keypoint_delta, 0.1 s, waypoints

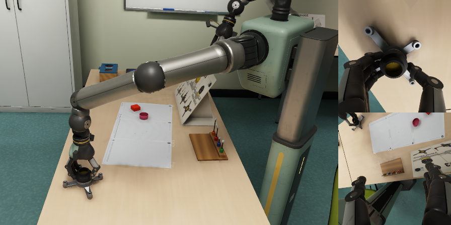R 239 468 1502, -34 90 -26, 7 30 95, 126, tips 0 -75 145, 23 74 147, 0 74 147, -23 74 147. L -277 825 1028, 0 100 0, 96 0 -28, 54, tips 0 35 145, 23 -32 146, 0 -37 147, -23 -28 146. Base. Camera 1610, 3 46 89, 100 -6 0

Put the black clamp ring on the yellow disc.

R500500500500500500500500500 L499501501463500471539500530t500491499i500506499m500511499r500500500 B500500500
